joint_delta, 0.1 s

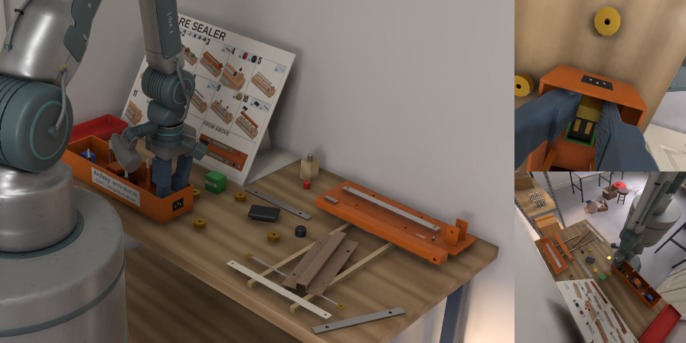R joints -25 43 125 15 11 -88, 412 190 39, -1 5 -100, -99 -15 0, 20. Torso joints 255. Base. Camera -418 -1043 895, 58 67 -47, 77 -64 4

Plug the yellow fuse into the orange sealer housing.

R500506498508495492491
